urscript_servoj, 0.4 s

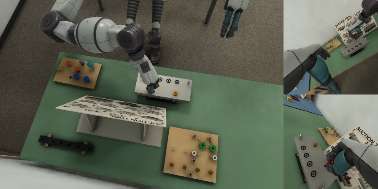R joints 114 17 -68 102 57 -83 42, 742 169 930, 0 0 -100, 81 59 0, 12, tips 22 42 153, 34 74 154, 8 74 154. L joints 36 81 47 132 91 -102 36, 481 443 1109, 0 0 -100, -100 0 0, 119, tips 21 14 152, 30 -130 154, 6 -130 154. Torso joints 280. Base. Camera 1112 233 1772, -35 -10 -93, -19 98 -3
servoj([1.9914, 0.2955, -1.1782, 1.7716, 0.9869, -1.4550, 0.7265]) # right
rq_move(230) # right
set_thumb([0.022, 0.042, 0.153]) # right
set_index([0.034, 0.074, 0.154]) # right
set_middle([0.008, 0.074, 0.154]) # right
servoj([0.6277, 1.4061, 0.8184, 2.3036, 1.5815, -1.7785, 0.6231]) # left
rq_move(0) # left
set_thumb([0.021, 0.014, 0.152]) # left
set_index([0.030, -0.130, 0.154]) # left
set_middle([0.006, -0.130, 0.154]) # left
set_torso([0.280])
set_base([0.000, 0.000, 0.0000])

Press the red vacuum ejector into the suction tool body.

servoj([1.9776, 0.2980, -1.1835, 1.7748, 0.9715, -1.4437, 0.7283]) # right
rq_move(255) # right
set_thumb([0.023, 0.059, 0.147]) # right
set_index([0.032, 0.064, 0.151]) # right
set_middle([0.008, 0.064, 0.149]) # right
set_base([0.000, 0.000, 0.0003])
